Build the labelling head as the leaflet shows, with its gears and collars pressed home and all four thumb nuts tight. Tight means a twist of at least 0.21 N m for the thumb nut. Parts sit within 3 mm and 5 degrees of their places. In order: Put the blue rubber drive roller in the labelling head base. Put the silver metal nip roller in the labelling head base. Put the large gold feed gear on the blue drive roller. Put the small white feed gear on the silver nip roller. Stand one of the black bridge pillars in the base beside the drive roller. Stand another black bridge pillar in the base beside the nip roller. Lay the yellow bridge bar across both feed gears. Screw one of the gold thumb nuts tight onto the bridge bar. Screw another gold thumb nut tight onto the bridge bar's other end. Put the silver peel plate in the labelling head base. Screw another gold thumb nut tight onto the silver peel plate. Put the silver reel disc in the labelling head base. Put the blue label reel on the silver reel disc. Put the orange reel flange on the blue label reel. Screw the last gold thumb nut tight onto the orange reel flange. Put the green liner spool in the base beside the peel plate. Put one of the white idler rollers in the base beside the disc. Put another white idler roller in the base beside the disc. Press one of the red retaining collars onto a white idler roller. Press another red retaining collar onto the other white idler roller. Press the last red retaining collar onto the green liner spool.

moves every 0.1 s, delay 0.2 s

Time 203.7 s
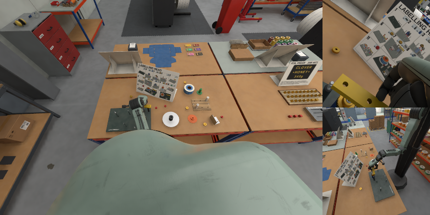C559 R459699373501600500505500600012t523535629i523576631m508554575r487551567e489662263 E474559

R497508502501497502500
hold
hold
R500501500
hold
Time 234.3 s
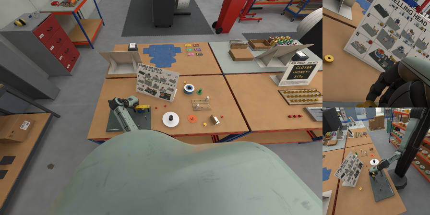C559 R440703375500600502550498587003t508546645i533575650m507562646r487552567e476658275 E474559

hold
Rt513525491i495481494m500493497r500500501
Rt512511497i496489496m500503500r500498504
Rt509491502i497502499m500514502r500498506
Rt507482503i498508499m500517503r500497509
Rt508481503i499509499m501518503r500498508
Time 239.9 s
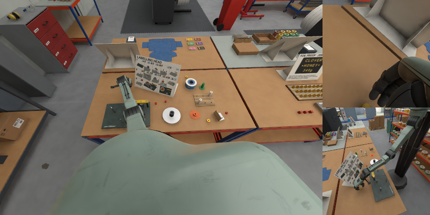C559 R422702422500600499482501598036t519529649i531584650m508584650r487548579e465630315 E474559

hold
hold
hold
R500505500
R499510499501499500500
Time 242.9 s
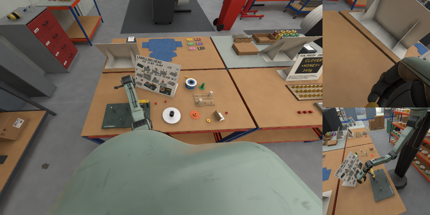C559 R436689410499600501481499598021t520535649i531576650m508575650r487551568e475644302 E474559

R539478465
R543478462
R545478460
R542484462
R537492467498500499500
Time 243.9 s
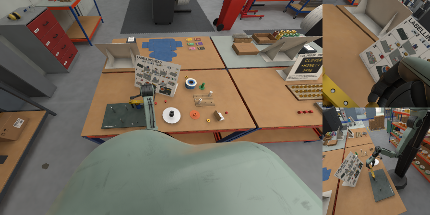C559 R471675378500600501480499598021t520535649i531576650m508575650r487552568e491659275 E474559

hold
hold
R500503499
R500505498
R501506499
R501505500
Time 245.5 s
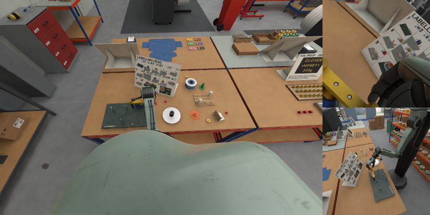C559 R471680378500600500480500598021t520535649i531576650m508575650r487552568e492660272 E474559

R500500499500528500500
R499501499500533499500
R499501499500535499500
R499500500500537500500
R499500500500538500500
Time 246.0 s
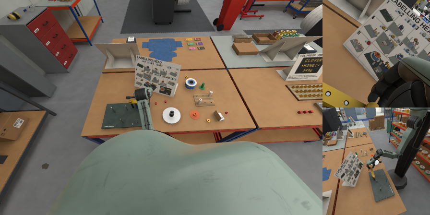C559 R471680377500600501516499599021t520535648i531576650m508575650r487552568e489660271 E474559

R500500501500530499500t500506498i500497499m500496498
R501499503501514498500t500501500i500501500m500499500
R504499505t501500500m500501500
R507499508501500499500t501501500
R506500511t501502499i500502500m500502500
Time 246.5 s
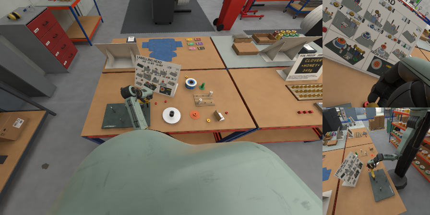C559 R472680378502600502566497575023t519533649i531576649m508574650r487552568e483658278 E474559

R503501513i500502500m500502500
R501501514t502506498i500505500m500506500r500500501
R502501515i500506500m500509500r500498505
R505501514t501511498m500507500r500497508
R510501511t499514498r500497508
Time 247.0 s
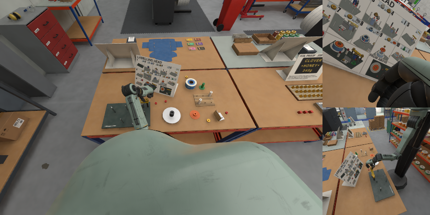C559 R473679383503600502566496575040t519519650i531579650m508578650r487552568e482656282 E474559

R515500506t496514498r500499506
R517500500t493513498r500500504
R514500493500499500500t490507499
R510500487t490501500
R504501486t492495501
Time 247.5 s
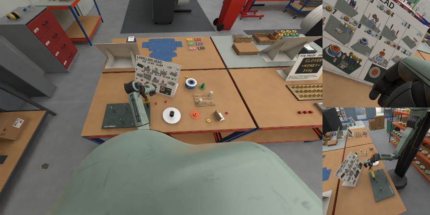C559 R477680387503600503567496574032t526534647i531584650m508585650r487549578e483656283 E474559

R497502487t495492502
R492502489t498489502
R489502491t501486503
R488501496t504485503
R487501502t507486503
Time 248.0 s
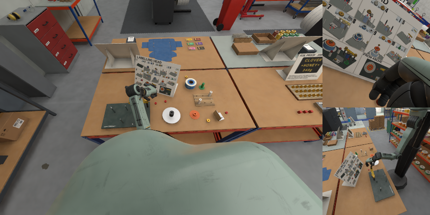C559 R478679381502600503566496575027t513538646i531584650m508585650r487549579e484658278 E474559

R488501507t510491502
R491501510t511497501
R496500512t510503500
R500500512t506506499
R504500511t503509499
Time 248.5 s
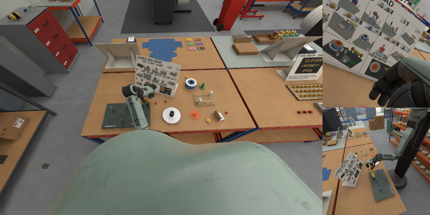C559 R473680382503600503566496575048t518517650i531584650m508585650r487549579e483657280 E474559

R509500509t500510499
R512499506t497512499
R515500501t495512498
R515500495t492511498
R512500488
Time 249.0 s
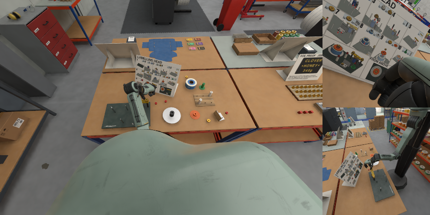C559 R475680387502600503566496575044t529521649i531584650m508585650r487549579e483655284 E474559

R506501484t488499501
R500502484t487494502
R494503487t488489502
R488503490t492484503
R486502495t498483503
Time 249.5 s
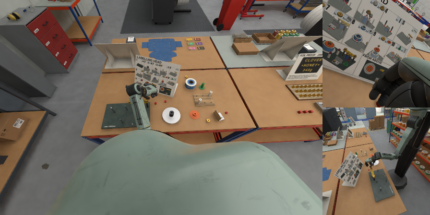C559 R479679382502600503567496574024t521542646i531584650m508585650r487549579e484657279 E473559

R487501502t503484502
R490501505t506490501
Rt509496501
R500500502t509501501
Rt508504501
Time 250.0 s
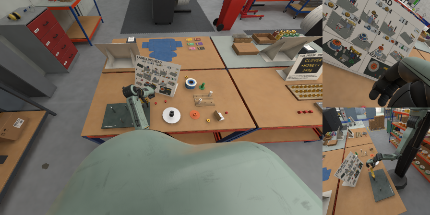C559 R474680381503600503566496575046t511519648i531584650m508585650r487549579e483657279 E474559

Rt506507500
R499500503500498500500t504509499
R496500507500494500500t503510499
R495500511500492500500t503512499
R497500513500491500500t503513499
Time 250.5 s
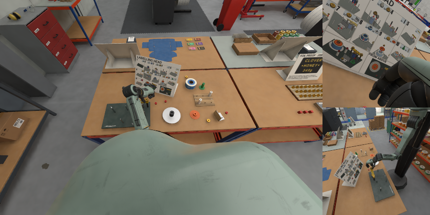C559 R474680381503600503565496576047t520518650i531584650m508585650r487549579e483657280 E473559

R501500513500490500500t502515498
R506500512501490500500t499515498
R510500509501491500500t496513498
R512500503500491500500t493508498
R511500497500490500500t492503499
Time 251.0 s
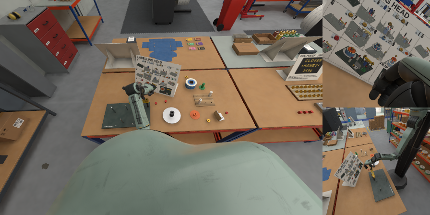C559 R473680387502600503551496586037t527528649i531584650m508585650r487549579e484657281 E474559

R509501493500489500500t492497500
R505501490500490500500t494493501
R501502488500490500500t495490502
R496502488500490500500t497487503
R492502489500490500500t500485503
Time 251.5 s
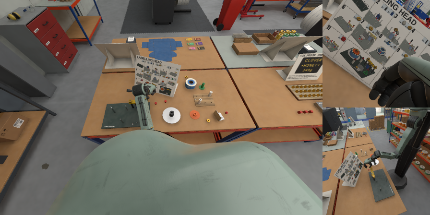C559 R477680386502600503534496594026t518539646i531584650m508585650r487549579e488658277 E474559

R488502492500490501500t503484503
R486502496500490501500t507485503
R485501500500491500500t511491502
R486500503500491500500t511498501
R489500506500491500500t508503500
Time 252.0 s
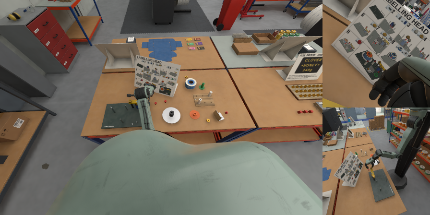C559 R473680382501600504516496599043t511522649i531584650m508585650r487549579e489660273 E473559

R492501508500491500500t505506499
R495500510500490501500t502508499
R498500511500490501500t500510499
R502500511500491500500t497510499
R507500510500491500500t494511499
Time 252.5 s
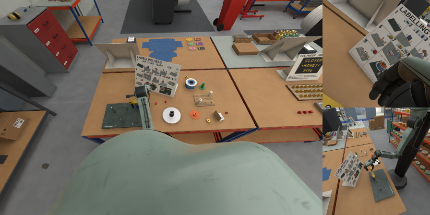C559 R467680385500600503498497600047t526518649i531584650m508585650r487549579e489659276 E473559

R511500505500490500500t492508499
R513500500501490500500t490506499
R513500495500490500500t488500500
R510501490500490500500t487493501
R506502487500490500500t489488502
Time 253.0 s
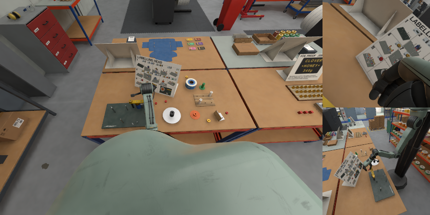C559 R470680388499600504480496598028t527537647i531584650m508585650r487549579e492658279 E474559

R501502485499490500500t492483503
R496502486499490500500t498483503
R490502489500490500500t503485502
R490502493500492500500t507490501
R494501497t509497501
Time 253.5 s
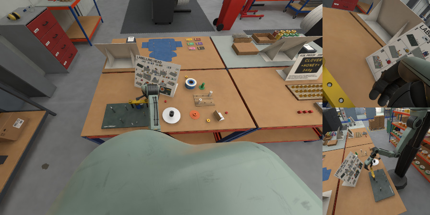C559 R471680383499600504462496593037t509528648i531584650m508585650r487549579e493659277 E474559

Rt509502501
Rt508505500
Rt506508500
R498500500500498500500t505510499
R493499499500495500500t504511499
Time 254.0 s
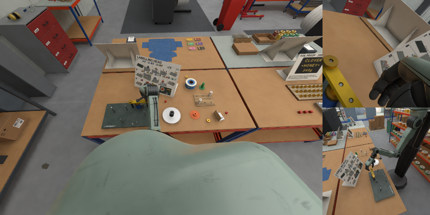C559 R469681381499600503456496590048t518517649i531584650m508585650r487549579e493659276 E474559

R489499500500493500500t504512499
R487499503500492500500t502514499
R489500506500492501500t500515498
R492500510500493501500t498515498
R497499513500492500500t495512498
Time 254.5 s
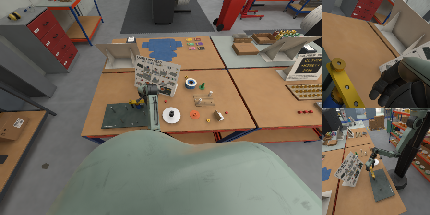C559 R465680381499600503447497585045t524520649i531584650m508585650r487549579e493658278 E474559

R502500512500492500500t494507499
R507500510501492500500t492503499
R511500505500492500500t493498500
R512500499500492500500t495494501
R511501496500492500500t495490502
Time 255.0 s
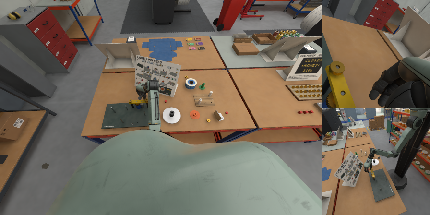C559 R464680386498600503435496576028t522538647i531584650m508585650r487549579e493656285 E474559

R510501492500492500500t497487502
R508501488499492500500t499484503
R503502486499492500500t503483503
R497502486499492500500t506484503
R493503487499492500500t509490502
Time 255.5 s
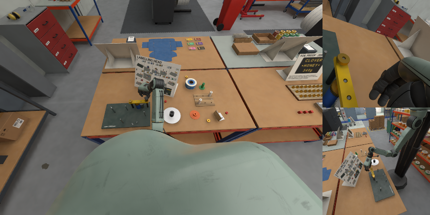C559 R469680384497600503424496565030t513535647i531584650m508585650r487549579e496655286 E474559

R489502489500492500500t510496501
R488501492500492500500t508502500
R488500495499492500500t506507499
R489499500499492500500t502509499
R490500504500492500500t500511499
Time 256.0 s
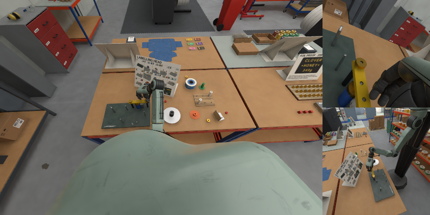C559 R465681379497600502415496552050t521515650i531584650m508585650r487549579e495656286 E474559

R492500508500492500500t497512499
R495500511500492500500t494513499
R501500512500492501500t492509499
R507500512501492501500
R512500509501491500500t487500500
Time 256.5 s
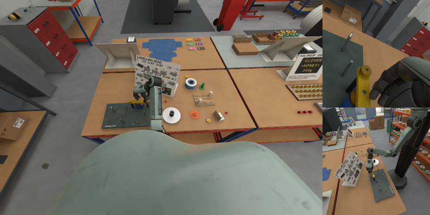C559 R461680380497600501408497539040t531525649i531584650m508585650r487549579e494653292 E474559

R514500503500491500500t487494501
R514501498500492500500t489489502
R513501495500492499500t492483503
R509501490499492499500t498482503
R505502487499492500500t503484502
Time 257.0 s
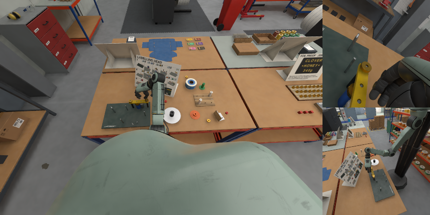C559 R465680383496600501403496525025t515541646i531584650m508585650r487549579e497650297 E474559

R500502486500492500500t506489501
R496501486500492500500t509495501
R500501492499494499500t510501500
R511502500499497497500t509506500
R514502505499499497500t506508500
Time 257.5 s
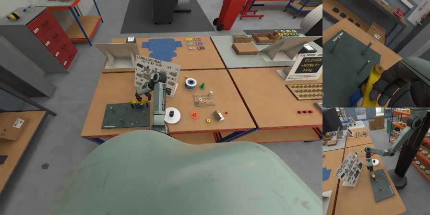C559 R466680377496600501400496509049t512516649i531584650m508585650r487549579e497650297 E473559

R509501503t501507500
R503500501t499506500
R501500500t498504500
hold
hold
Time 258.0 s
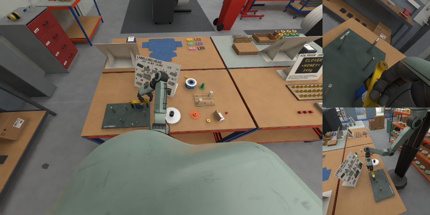C559 R471681378499600500400499506040t521525649i531584650m508585650r487549579e498649299 E473559

hold
Rt500503500i500498500m500497500
Rt500505500i500496500m500495500
Rt500505500
Rt500505500i500496500m500495500
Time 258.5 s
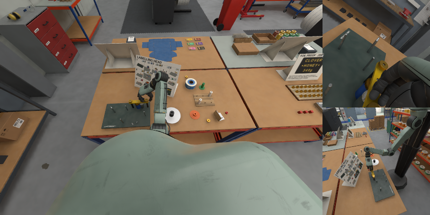C559 R471681378499600500400500506037t520528649i531584650m508584650r487549579e498649299 E474559

Rt500505500i500496500m500495500
Rt499500500i500496500m501495500
Ri500496500m501495500
Ri500496500m500500499
R500500500500509500500t500508498i500498499m500497498
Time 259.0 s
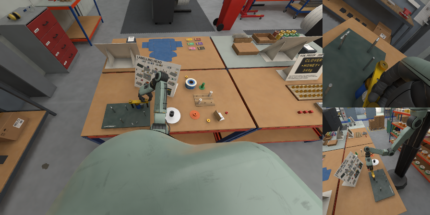C559 R471681378499600500400500506025t520533649i531577650m508577650r487549579e498649299 E474559

R501500500500524500500t502521494i499494498m499492496r500500498
R501500499500533500500t503531490i498489496m499486495r500500496
R500500500501536500500t504528491
R499500500501536499500t505523493i498490497m499488495r500500497
R499499500500536499500r500500497
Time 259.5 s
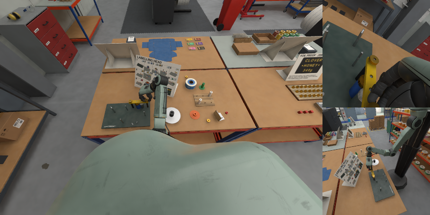C559 R471681378499600499407500537021t518536648i531576649m508576649r487549577e497653291 E473559

R499500500500537500500t507526491i498489496m500487494r500500497
R500499501501537500500t508529490i498487496m500485494r500501497
R500499500501536499500t510533487i497486495m500484493r500501497
R499499500500535499500t511532488r500501497
R500499500500535500500t513532488r500501497
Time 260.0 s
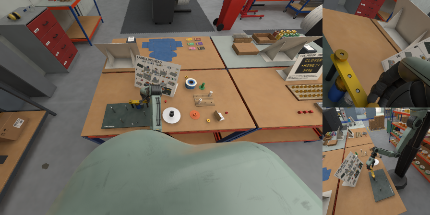C559 R471681378499600500453500588019t515536648i532574649m508575649r487549572e494659275 E473559

R500499501500535500500t515532488
R501499500500534499500r500501498
R501499500500533499500t517533488
R498499500500531500500
R496499500500530500500t518532488i497484495m499488495
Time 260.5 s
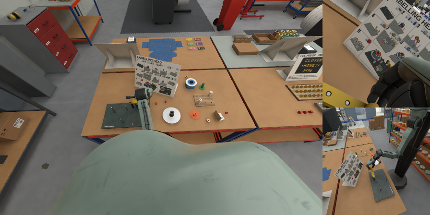C559 R472681378500600500517500599018t512537648i531575649m509573649r487551568e489660271 E474559

R495499501500530500500
R495499502499531500500t520531488i497483494m499491496
R494499503499526500500t511528489i497485495
R493498504500513500500
hold
